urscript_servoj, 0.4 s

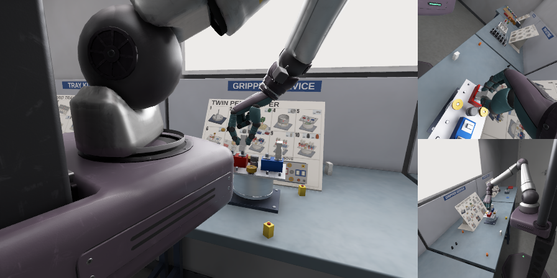R joints 56 53 65 107 -13 57 -98, 423 38 169, 0 0 -100, -30 95 0, 10, tips 15 35 124, 23 61 125, 6 60 124, -10 43 56, -22 42 51. Torso joints 786. Base. Camera -107 -240 311, 78 58 -23, 60 -80 1
servoj([0.9759, 0.9261, 1.1271, 1.8635, -0.2225, 1.0008, -1.7128])
rq_move(229)
set_thumb([0.015, 0.035, 0.124])
set_index([0.023, 0.061, 0.125])
set_middle([0.006, 0.060, 0.124])
set_ring([-0.010, 0.043, 0.056])
set_little([-0.022, 0.042, 0.051])
set_torso([0.786])
set_base([0.000, 0.000, 0.0000])

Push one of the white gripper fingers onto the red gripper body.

servoj([0.9831, 0.9213, 1.1324, 1.8791, -0.2304, 0.9722, -1.7204])
rq_move(255)
set_thumb([0.017, 0.051, 0.118])
set_index([0.022, 0.050, 0.121])
set_middle([0.006, 0.053, 0.121])
set_little([-0.021, 0.041, 0.051])
